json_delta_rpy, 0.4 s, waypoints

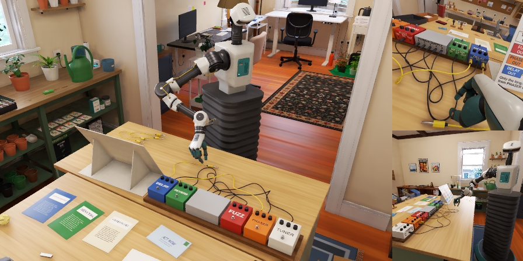R 345 -446 66, 33 17 -93, 42 -91 -2, 9, tips 15 30 124, 15 64 126, 6 44 74, -10 40 66, -21 39 59. Base. Camera 1611 -1224 1051, -76 44 -48, 50 87 0

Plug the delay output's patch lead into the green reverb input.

{"arm": {"position": {"x": -10.2, "y": 35.9, "z": -11.9}, "rotation": {"roll": -0.5, "pitch": -0.4, "yaw": 16.7}, "grip": 0.09, "thumb": {"thumb_x": 0.6, "thumb_y": -0.1, "thumb_z": -0.1}, "index": {"index_x": -0.3, "index_y": 0.3, "index_z": 0.0}, "middle": {"middle_x": -0.1, "middle_y": -0.2, "middle_z": -0.2}, "ring": {"ring_x": 0.0, "ring_y": 0.0, "ring_z": -0.5}, "little": {"little_x": 0.2, "little_y": 0.0, "little_z": 0.0}}}
